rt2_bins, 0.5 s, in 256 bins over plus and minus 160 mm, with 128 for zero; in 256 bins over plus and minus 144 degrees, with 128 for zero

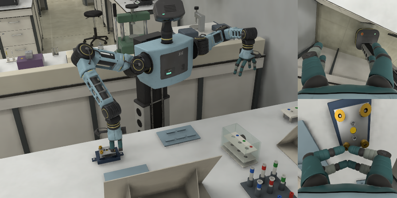R 264 -482 48, 1 3 -100, -87 50 1, 5, tips 19 -12 109, 19 9 109, -19 5 106, -19 -5 106. L 279 402 211, 0 0 -100, 0 -100 0, 112, tips 19 66 131, 19 -66 131, -19 -66 131, -19 66 131. Base. Camera 1361 -1053 988, -72 50 -48, 59 81 -4

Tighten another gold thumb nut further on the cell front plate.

0 132 124 128 128 128 111 255 128 128 128 128 128 128 128 128 128 128 128 128 128 128 128 128 128 128 0 128 128 128 128 128 128 128 128 128 128 128 128 128 128 128
